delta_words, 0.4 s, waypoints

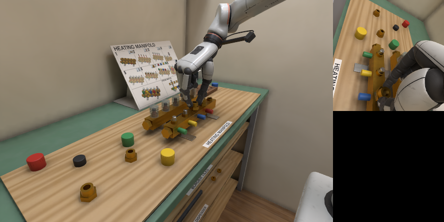R 93 225 585, 0 100 -1, -88 0 -48, 7, tips 20 47 176, 23 86 177, 10 64 89, -14 61 80, -31 60 72. Base. Camera 321, -1 41 91, 100 2 0

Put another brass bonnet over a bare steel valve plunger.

R right 1 down 1 near 1 tipaway 1 cw 33 close 7t505520494i502485495m500500500r499500500l501499501 B500500500
